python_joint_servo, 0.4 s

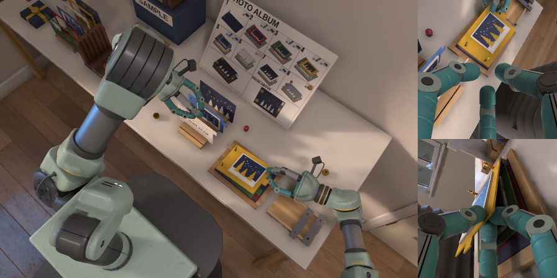R joints 61 47 -81 80 -44 79 -122, 472 -114 854, -21 96 -18, -2 -18 -98, 4, tips 0 -11 146, 8 6 146, -7 6 146. L joints 145 -16 143 127 44 103 139, 408 138 1035, 17 -72 -67, -38 -67 63, 19, tips 0 18 147, 15 -9 147, -15 -9 147. Torso joints 281. Base. Camera 84 -161 1802, 33 26 -91, 65 -76 2
right.servo_j([1.073, 0.820, -1.414, 1.394, -0.773, 1.375, -2.123])
right.gripper.move(0.004)
right.move_thumb(0.000, -0.011, 0.146)
right.move_index(0.008, 0.006, 0.146)
right.move_middle(-0.007, 0.006, 0.146)
left.servo_j([2.535, -0.284, 2.494, 2.223, 0.774, 1.806, 2.433])
left.gripper.move(0.019)
left.move_thumb(0.000, 0.018, 0.147)
left.move_index(0.015, -0.009, 0.147)
left.move_middle(-0.015, -0.009, 0.147)
torso.move(0.281)
base.move(0.000, 0.000, 0.000)

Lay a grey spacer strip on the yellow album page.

right.gripper.move(0.020)
right.move_thumb(0.000, -0.019, 0.146)
right.move_index(0.015, 0.009, 0.147)
right.move_middle(-0.015, 0.009, 0.146)
left.gripper.move(0.020)
left.move_index(0.016, -0.009, 0.147)
left.move_middle(-0.016, -0.009, 0.147)
